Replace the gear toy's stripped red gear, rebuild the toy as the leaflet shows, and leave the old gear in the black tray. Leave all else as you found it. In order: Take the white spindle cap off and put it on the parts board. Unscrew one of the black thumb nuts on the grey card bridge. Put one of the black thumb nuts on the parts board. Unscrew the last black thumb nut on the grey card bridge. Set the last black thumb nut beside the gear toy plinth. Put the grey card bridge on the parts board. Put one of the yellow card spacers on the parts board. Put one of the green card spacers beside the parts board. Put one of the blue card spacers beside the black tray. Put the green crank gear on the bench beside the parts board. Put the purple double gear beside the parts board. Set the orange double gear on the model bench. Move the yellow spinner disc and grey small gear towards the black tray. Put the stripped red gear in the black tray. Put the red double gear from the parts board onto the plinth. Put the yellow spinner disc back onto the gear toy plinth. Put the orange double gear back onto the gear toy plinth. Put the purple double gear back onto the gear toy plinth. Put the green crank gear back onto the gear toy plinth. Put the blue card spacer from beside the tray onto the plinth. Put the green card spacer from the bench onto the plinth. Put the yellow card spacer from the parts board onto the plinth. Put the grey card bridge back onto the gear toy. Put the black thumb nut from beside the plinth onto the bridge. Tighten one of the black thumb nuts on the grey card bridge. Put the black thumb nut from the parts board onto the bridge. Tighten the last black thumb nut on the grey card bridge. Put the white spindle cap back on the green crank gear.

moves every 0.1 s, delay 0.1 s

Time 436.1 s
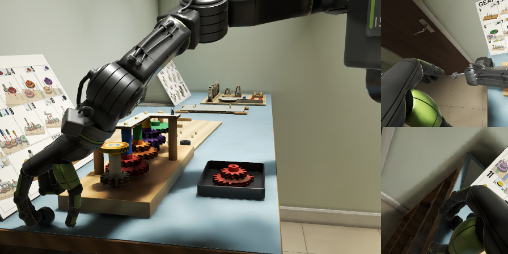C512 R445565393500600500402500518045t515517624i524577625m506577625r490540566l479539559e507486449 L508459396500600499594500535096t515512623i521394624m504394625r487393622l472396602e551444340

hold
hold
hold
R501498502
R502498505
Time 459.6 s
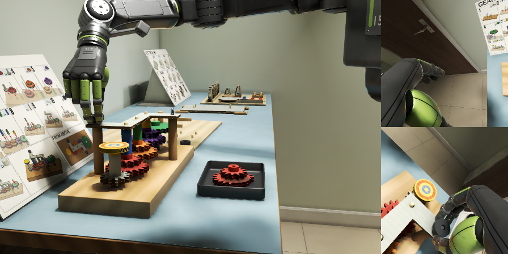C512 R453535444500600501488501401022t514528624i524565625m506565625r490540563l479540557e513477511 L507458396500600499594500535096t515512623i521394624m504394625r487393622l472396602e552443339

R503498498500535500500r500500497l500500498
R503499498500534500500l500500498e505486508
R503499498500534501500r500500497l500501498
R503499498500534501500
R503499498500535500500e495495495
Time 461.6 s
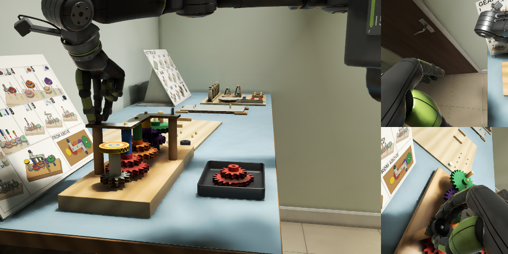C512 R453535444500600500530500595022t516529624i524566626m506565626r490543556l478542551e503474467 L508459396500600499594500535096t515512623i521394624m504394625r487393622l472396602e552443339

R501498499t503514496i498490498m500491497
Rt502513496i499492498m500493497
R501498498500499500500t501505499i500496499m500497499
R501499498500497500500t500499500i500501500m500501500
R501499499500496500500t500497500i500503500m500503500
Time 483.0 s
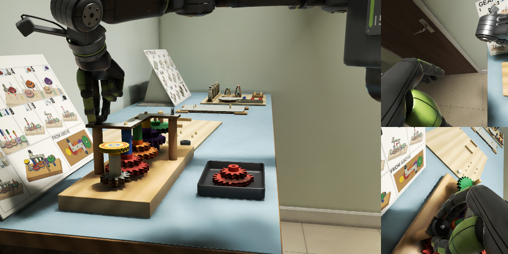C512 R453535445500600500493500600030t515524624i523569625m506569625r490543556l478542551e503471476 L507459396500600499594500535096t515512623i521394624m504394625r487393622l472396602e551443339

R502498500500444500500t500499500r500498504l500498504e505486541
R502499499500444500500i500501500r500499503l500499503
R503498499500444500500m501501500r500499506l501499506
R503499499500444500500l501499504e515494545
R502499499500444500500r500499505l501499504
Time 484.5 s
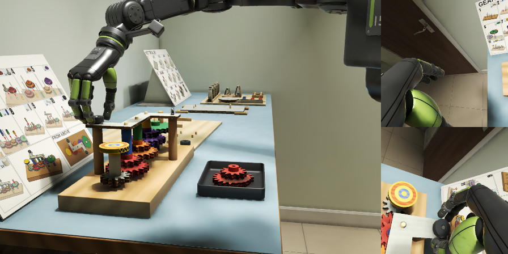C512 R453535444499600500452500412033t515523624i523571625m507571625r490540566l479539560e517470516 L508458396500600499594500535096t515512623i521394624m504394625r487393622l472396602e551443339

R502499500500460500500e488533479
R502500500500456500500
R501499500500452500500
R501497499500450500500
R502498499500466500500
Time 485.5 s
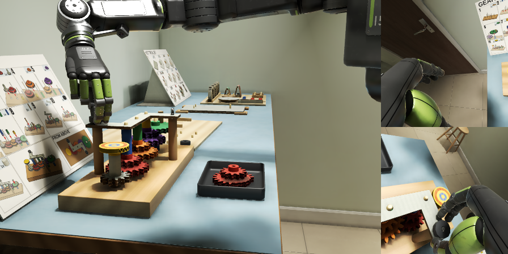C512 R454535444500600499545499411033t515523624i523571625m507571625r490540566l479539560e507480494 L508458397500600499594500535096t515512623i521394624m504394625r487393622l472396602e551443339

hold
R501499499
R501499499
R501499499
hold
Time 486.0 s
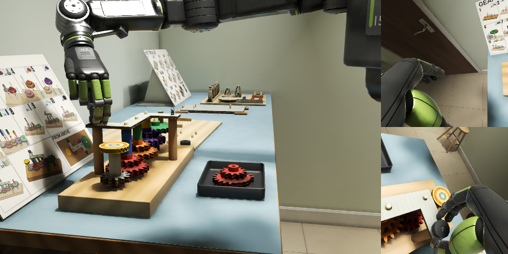C512 R453535444500600500545500411033t515523624i523571625m507571625r490540566l479539560e507480494 L507459396500600499594500535096t515512623i521394624m504394625r487393622l472396602e551443339

hold
R502498499500502500500t500503500i500497500m500496500
R502498499500503500500t500504500i500496500m500495500
R502498500500504500500t500504500i500496500m500495500
R502498500500507500500t500499500i500496500m500496500
R502499499501524500500t501504499i500499500m500498499r500500499
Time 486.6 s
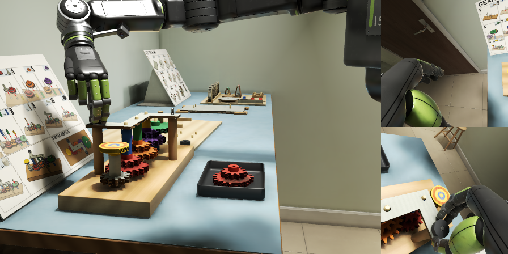C512 R453535444500600500541500409026t515526624i523567625m507567625r490540566l479539560e507480495 L507459396500600499594500535096t515512623i521394624m504394625r487393622l472396602e551443339

R503500499501541500500t501511497i500497499m499496498r500500497l500500498
R503499500500546501500t502518495i499494498m499494497l501500497e519494543
R503498499499544501500t502516496r500500497
R502498498499542501500t503515496i499493498m500492497r500500497l501501497e514488525
R502498498499539500500i499492498r500500497
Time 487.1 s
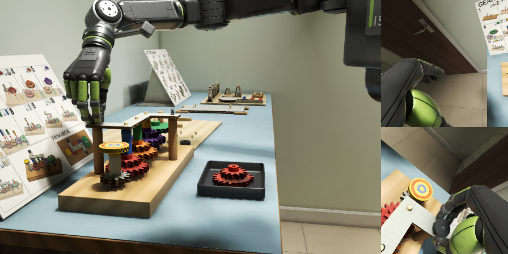C512 R453535444500600501476501403022t514529623i523565625m506566625r490540563l479539557e515478513 L508458397500600499594500535096t515512623i521394624m504394625r487393622l472396602e551443339

R502498498499536500500r500500497l500500498
R502498499500534501500r500501497l500500498e502490504
R502498499500532501500
R502498498500530500500r500501497l500501498
R502498498500529500500e494498492
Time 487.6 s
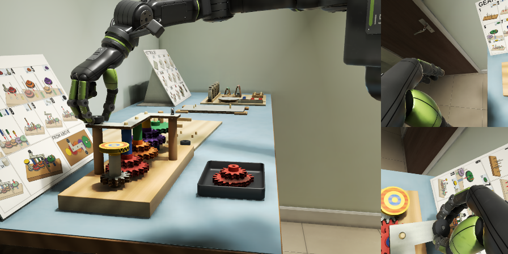C512 R453535444500600500418500443022t514529624i524565625m506566625r490541558l479540553e518473518 L507459396500600499594500535096t515512623i521394624m504394625r487393622l472396602e551443339

R502498499500529500500
R502498499500529500500t504515496r500501499l500501499
R502499499501529500500
R502499499501529500500
R502499499501529500500e488501479
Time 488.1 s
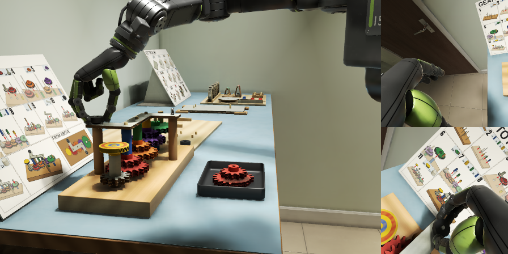C512 R452535444500600500400500494022t514529624i524565625m506566625r490542556l478541551e514473512 L507458396500600499594500535096t515512623i521394624m504394625r487393622l472396602e551443339

R502499499501529500500
R502499498501529500500
R502498498501529500500e488502473
R502498499501529500500
R502499499500529500500t506514496r499501499
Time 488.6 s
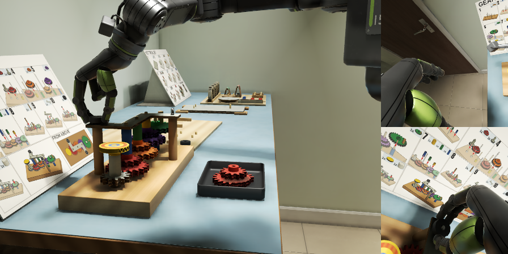C512 R452535444500600500409500542022t513529623i524565625m506566625r490542556l478541551e509474503 L507458396500600499594500535096t515512623i521394624m504394625r487393622l472396602e551443339

R501499499500528500500e491502473
R502499499501522500500
R502499499501515500500
R501499500500499500500
hold
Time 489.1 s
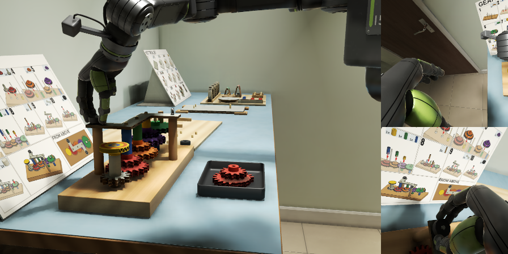C512 R452535444499600500435499576022t512529623i524565625m506567625r490543556l478541551e506475493 L507459396500600499594500535096t515512623i521394624m504394625r487393622l472396602e551443339

Rt508514497
hold
hold
Rt507514497
Rt503506499i499497499m500496499
R502499499t500499500i500501500m500501500
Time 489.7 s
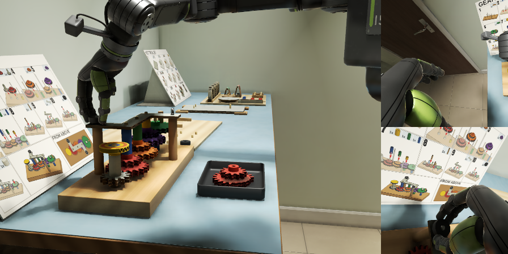C512 R452535444499600500431500572023t513528624i524565625m506567625r489543556l478541551e506475493 L508459396500600499594500535096t515512623i521394624m504394625r487393622l472396602e551443339

Rt500497500i500503500m500503500
Rt500496500i500504500m500504500
Rt501494500i500506500m500506500r500499502l500499502
Rm500504500r500498506l500499503
Rt501497500r500500505l501497504
Rt501499500r500499503l501499505
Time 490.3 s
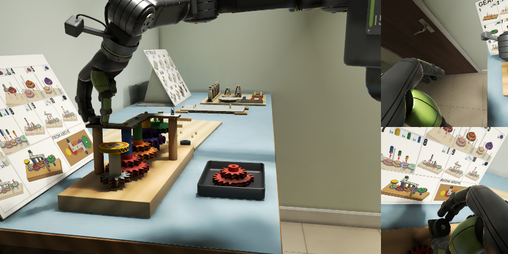C512 R453535444499600500431500572036t514521624i524572625m506573625r490541561l478540554e506475493 L508458396500600499594500535096t515512623i521394624m504394625r487393622l472396602e551443339

R501498499r500500502
Rr500500502l500501503
R501492499r500500502l500500502
R501484500r500500502
R504475504500495500500r500500502
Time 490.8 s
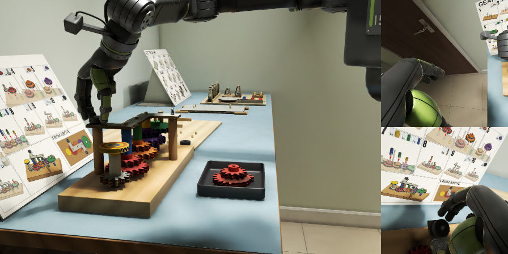C512 R452533444499600500431500572037t515521624i524572625m506573625r490541564l478539559e506475493 L507459396500600499594500535096t515512623i521394624m504394625r487393622l472396602e551443339

R507468511501488499500
R513467522501484500500r500499501
R521471533500483500500r500499501e522485548
R525476539500484500500
R526481540500485499500
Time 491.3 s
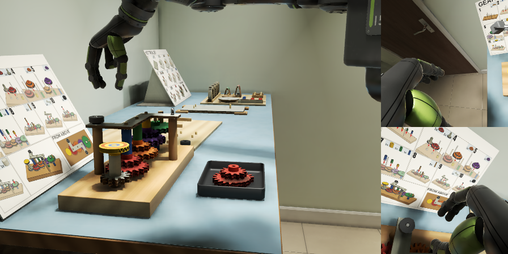C512 R460517458499600501414499551037t515521624i524572625m506573625r490540566l478539559e516467515 L508459396500600499594500535096t515512623i521394624m504394625r487393622l472396602e551443339

R525485541500486499500
R524487542500487500500 L501500498
R525493542500488500500
R526498542500489499500
R526503543500489499500
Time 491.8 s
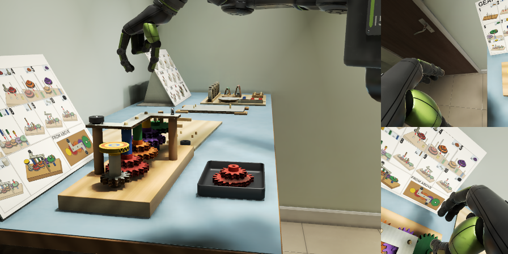C512 R472512479499600500405499530037t515521624i524572625m506573625r490540566l478539559e535467535 L507459396500600499594500535096t515512623i521394624m504394625r487393622l472396602e551444339

R526506543500488500500
R527510542500488500500
R527515540500488500500
R525521538500488500500e558507510
R522526536500488500500
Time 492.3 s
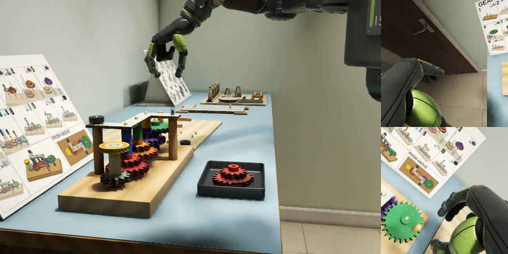C512 R487519502500600500400500508037t515521624i524572625m506573625r490540566l478539559e568470549 L508459396500600499594500535096t515512623i521394624m504394625r487393622l472396602e551444339

R519532532500488500500
R516537528500489500500
R512541522500489500500
R509543517500490500500e506499499
R506543511500491500500e497502500
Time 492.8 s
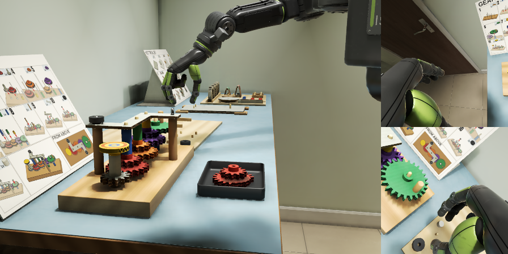C512 R495542518500600500401500484037t515521624i524572625m506573625r490540566l478539559e587471550 L508459396500600499594500535096t515512623i521394624m504394625r487393622l472396602e551444339

R504541506500492501500e490501500
R504535503501494501500e487501500
R503526502501496500500e488501500
R502515500500498500500
hold
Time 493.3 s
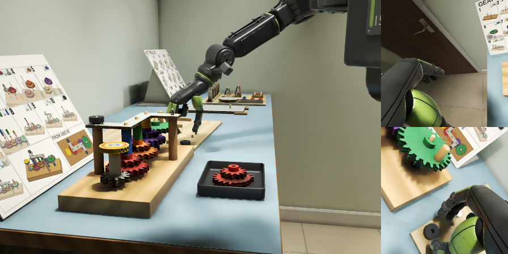C512 R497558520500600500403500474037t515521624i524572625m506573625r490540566l478539559e582471551 L507459396500600499594500535096t515512623i521394624m504394625r487393622l472396602e551444339

hold
hold
R501499499
R501502500
R501509500
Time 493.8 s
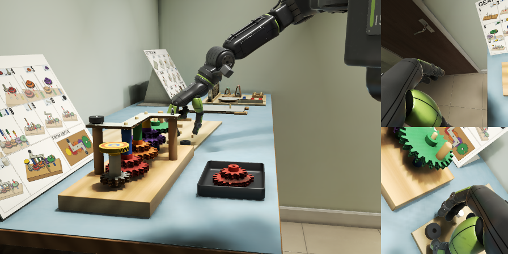C512 R497560520500600500403500474037t515521624i524572625m506573625r490540566l478539559e581472551 L508459396500600499594500535096t515512623i521394624m504394625r487393622l472396602e551444339

R501514501
R501514500
R501511499
R501505499
hold
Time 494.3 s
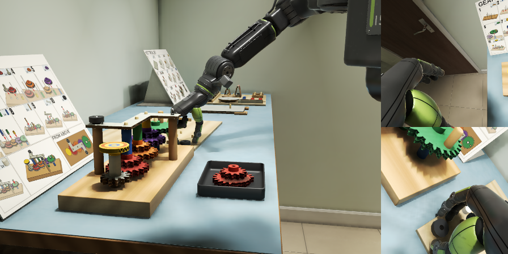C512 R496566521500600500403500474037t515521624i524572625m506573625r490540566l478539559e578473550 L507459396500600499594500535096t515512623i521394624m504394625r487393622l472396602e551444339

hold
Rt500502500i500498500m500498500
R501499499t500505500i500496500m500495500
Ri500496500
Rt500504500i500496500m500495500
Rt500504500i500496500m500495500
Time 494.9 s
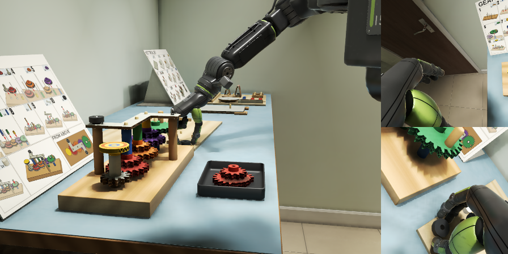C512 R496566521500600500403500474027t515526624i524568625m506568625r490540566l478539559e577473550 L507459396500600499594500535096t515512623i521394624m504394625r487393622l472396602e551444339

Ri500496500
Ri499499500m500499500l501500500
Rt501509497i499497499m500497498r500500498l501500498
Rt502516495i499494498m499494497r500500497
Rm499493497l501500497
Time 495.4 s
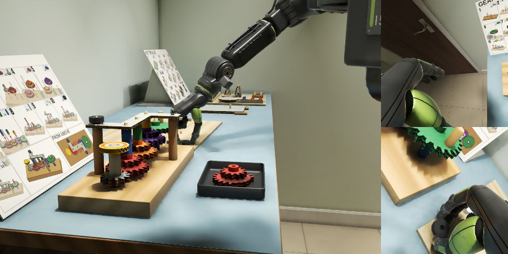C512 R496566520500600500403500474023t515529624i524566625m506566625r490540564l479539558e577473550 L508459396500600499594500535096t515512623i521394624m504394625r487393622l472396602e551444339

Rt501515496i499492498m500492497r500500497
Rr500500497l501501498
Rl500500498
R501493499r500500497l500500498
R502486499
R502483498500494500500r500501497l500501498e502490501
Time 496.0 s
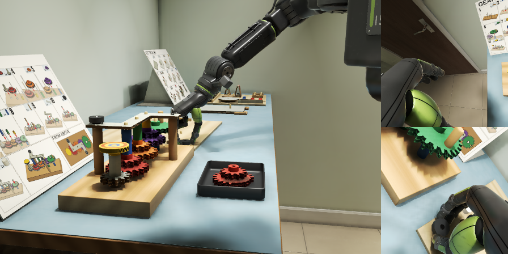C512 R496564520499600500403500474022t515529624i524566625m507566625r490540560l479539554e579472551 L507459396500600499594500535096t515512623i521394624m504394625r487393622l472396602e551444339

R501484497500486500500e495484500 Le499499503
R500485497500482500500e494489499
R499485496500480500500t500514496r500501499l500501499e500502501
R499483494500478500500e503510500
R501479490500470500500
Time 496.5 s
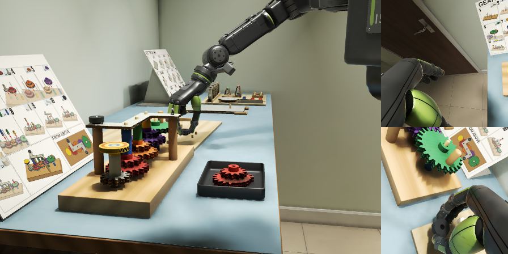C512 R496557519500600500415500448022t515529624i524566625m507566625r490541557l478541552e579470551 L507459396500600499594500535096t515512623i521394624m504394625r487393622l472396602e551444339

R501474486500461500500r500501499l500501499
R499472480500456500500
R498472475500454500500
R497473471500453500500
R496474469500453500500
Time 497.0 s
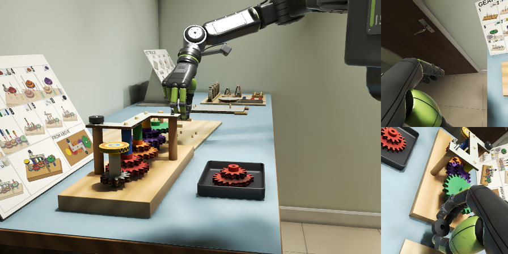C512 R496544510499600500466500406022t515529624i524566625m507566625r490542556l478542551e570473550 L508459396500600499594500535096t515512623i521394624m504394625r487393622l472396602e551444339

R497476468500453499500
R498478467501453499500
R497480467501454500500
R497483467500454500500
R497485467500454500500e453488466
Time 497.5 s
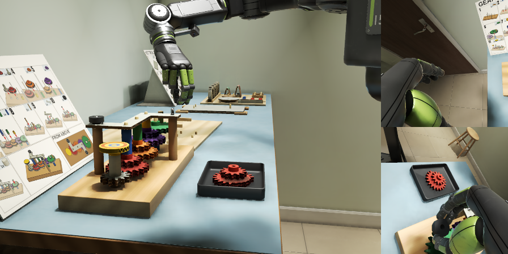C512 R493531491499600499559500420022t515529624i524566625m507566625r490542556l478542551e539469538 L507459396500600499594500535096t515512623i521394624m504394625r487393622l472396602e551443339

R497487468501454500500e455484463
R497488470501454500500e460488462
R498492471500454500500e465490461
R499495474500454500500
R500496478501454500500
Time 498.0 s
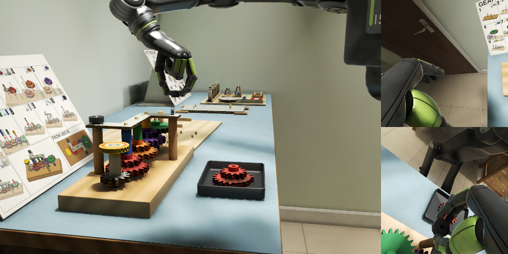C512 R491526477500600499599500487022t515529624i524566625m507566625r490542556l478542551e521463522 L507459396500600499594500535096t515512623i521394624m504394625r487393622l472396602e551443339

R501498482500454500500
R501501487500455500500e487495477
R500505493500466500500
R500509497500478500500
R501507499500489500500
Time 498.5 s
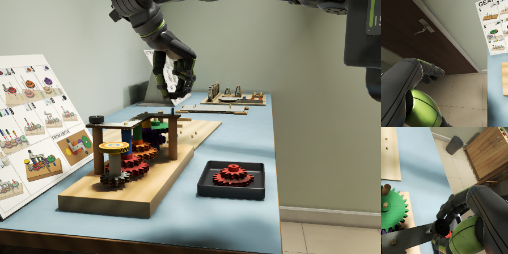C512 R490526469500600500578500563022t515529624i524566625m507566625r490542556l478542551e513461509 L508459396500600499594500535096t515512623i521394624m504394625r487393622l472396602e551443339

R502502500
hold
hold
hold
hold
hold
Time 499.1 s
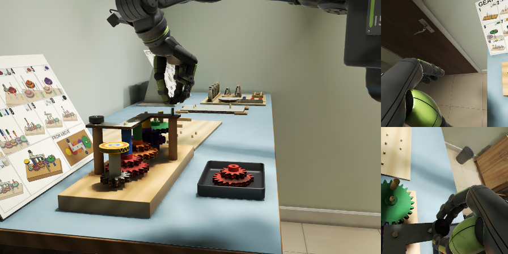C512 R490529469501600500571500570022t515529624i524566625m507566625r490542556l478542551e512462508 L508459396500600499594500535096t515512623i521394624m504394625r487393622l472396602e551443339

hold
hold
R501501501
R501503501
R501502500
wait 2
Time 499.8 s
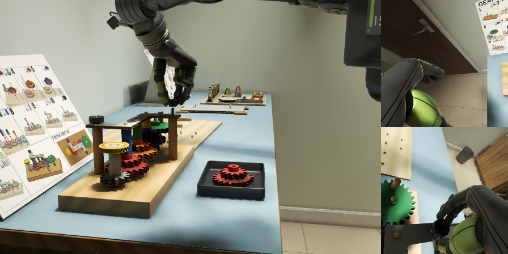C512 R490530469501600500571500570022t515529624i524566625m507566625r490542556l478542551e512462508 L508459396500600499594500535096t515512623i521394624m504394625r487393622l472396602e551443339

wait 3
R501500499
R501502499
R502504499
R502504498
R502503498
R501504499500500501500
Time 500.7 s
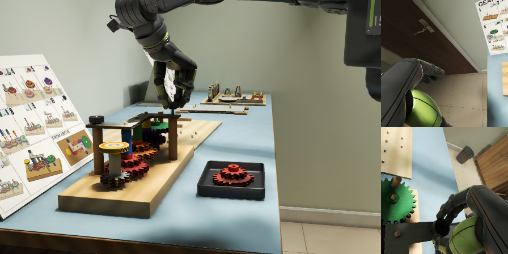C512 R490532469501600500571500570022t515529624i524566625m507566625r490542556l478542551e512463508 L508459396500600499594500535096t515512623i521394624m504394625r487393622l472396602e551443339

R501505499
R501504499
R501501498
hold
hold
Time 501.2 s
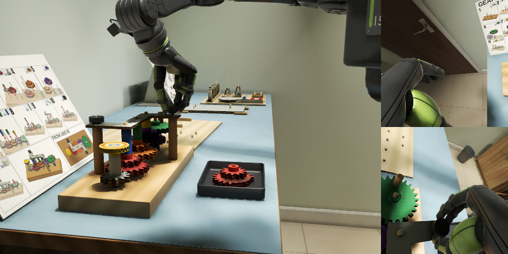C512 R490534469500600500571500570022t515529624i524566625m507566625r490542556l478542551e512464507 L507459396500600499594500535096t515512623i521394624m504394625r487393622l472396602e551444339

hold
R501500499500523500500e501501502
R501500500500546500500
R501499501499554500500
R502500501499555500500e513506523
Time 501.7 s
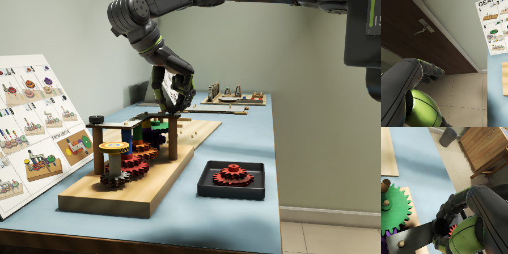C512 R490534469500600501591500542022t515529624i524566625m507566625r490542556l478542551e512465509 L508459396500600499594500535096t515512623i521394624m504394625r487393622l472396602e551444339

R502499501500556500500
R502499501500556500500
R503499501499555501500t503515496m499493498r499501500e528502534
R503499500499555501500
R503499500500555500500
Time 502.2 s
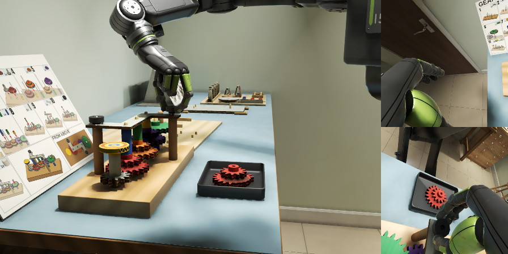C512 R490534469500600500583500444022t513529624i524565625m506566625r490542556l478542551e523467524 L507459396500600499594500535096t515512623i521394624m504394625r487393622l472396602e551443339

R503499501500555500500
R503499500499554500500
R503499500499553500500
R503499500500547500500
R503500500500541500500
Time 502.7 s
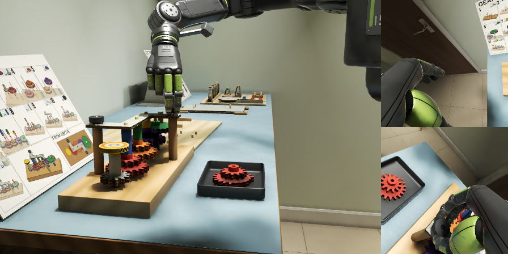C512 R490534469500600500495500400022t513529624i524565625m506566625r489543556l478542551e544470541 L508459396500600499594500535096t515512623i521394624m504394625r487393622l472396602e551443339

R503500499500539501500
R503500499500537501500
R503500499500536500500t504514496i499492497
R503500499500536500500
R503500499500537500500
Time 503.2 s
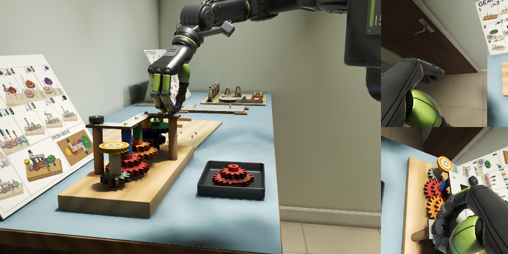C512 R490534469500600500430500429022t513529624i524565625m505566625r489543556l478542551e553471545 L508459396500600499594500535096t515512623i521394624m504394625r487393622l472396602e551444339

R503499499500538500500
R503499498500539500500
R503499498500543500500
R503500498500548500500e456496475
R502500498501551500500
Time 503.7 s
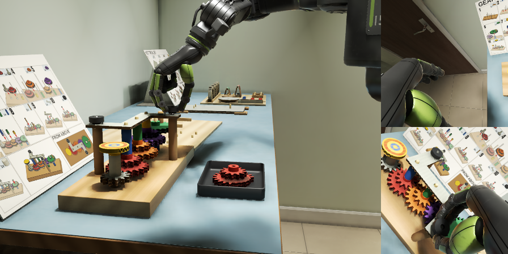C512 R490534469500600500400500495021t514530624i525566625m506566625r489543556l478542551e544471541 L507459396500600499594500535096t515512623i521394624m504394625r487393622l472396602e551444339

R501500498501553500500e448493458 Le500500501
R501500498501555500500
R501499499501556500500e463499459
R500500499501555500500
R500500499501553499500e477494467 Le499500502
